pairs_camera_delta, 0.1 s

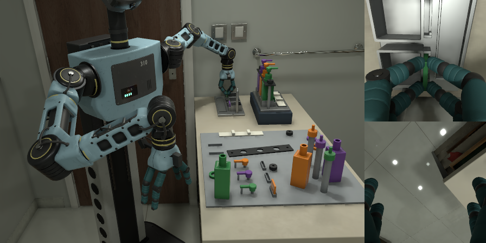R -40 178 877, 4 90 43, 65 -35 67, 112, tips 19 -66 131, 19 66 131, -19 66 131, -19 -66 131. L 252 -168 1881, 4 90 43, -100 4 2, 0, tips 19 9 129, 19 -7 130, -19 -8 130, -19 8 130. Base. Camera 720, -4 -90 -43

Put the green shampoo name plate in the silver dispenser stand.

R: position x=+0 y=+0 z=+0 | L: position x=+0 y=+3 z=+2 rotation rx=+0.0 ry=+0.1 rz=+0.0 thumb thumb_x=+0 thumb_y=-11 thumb_z=-5 index index_x=+0 index_y=+20 index_z=-11 middle middle_x=+0 middle_y=+21 middle_z=-12 ring ring_x=+0 ring_y=-21 ring_z=-12 | base forward=+0 left=+0 turn_left=+0.0
